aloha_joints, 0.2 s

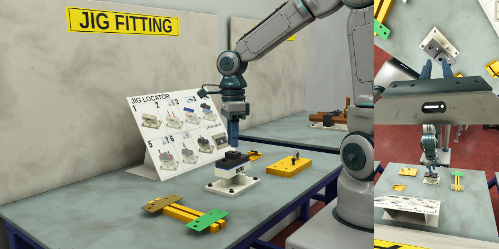R joints -153 -1 -141 123 0 57 143, 408 75 142, 0 1 -100, 76 -65 0, 26. Torso joints 395. Camera -159 858 376, 68 -71 -18, -73 -69 -4
[-2.672, -0.014, -2.458, 2.139, -0.004, 0.989, 2.497, 0.23, 0.395]

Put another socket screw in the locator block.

[-2.512, 0.019, -2.414, 2.189, 0.023, 0.973, 1.952, 0.23, 0.395]
